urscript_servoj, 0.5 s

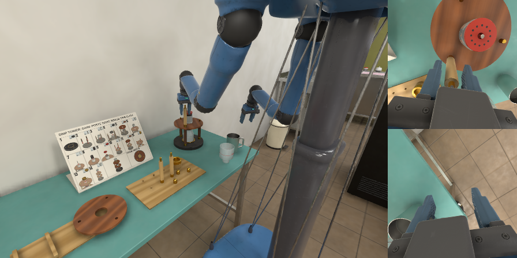R joints 26 -1 105 2 -89 -8, 447 -386 166, 25 -8 -97, -30 -95 0, 65. L joints -22 34 72 1 -95 -1, 629 -3 254, 17 -8 -98, -39 -92 0, 37. Torso joints 759. Base. Camera -312 683 662, 71 -57 -41, -62 -78 1
servoj([0.4532, -0.0203, 1.8409, 0.0349, -1.5589, -0.1457]) # right
rq_move(79) # right
servoj([-0.3761, 0.5924, 1.2563, 0.0093, -1.6590, -0.0236]) # left
rq_move(155) # left
set_torso([0.759])
set_base([0.000, 0.000, 0.0000])

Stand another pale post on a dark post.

servoj([0.4525, -0.0205, 1.8419, 0.0346, -1.5594, -0.1451]) # right
servoj([-0.3672, 0.5816, 1.5071, 0.0104, -1.8779, -0.0304]) # left
set_base([0.000, 0.000, 0.0001])
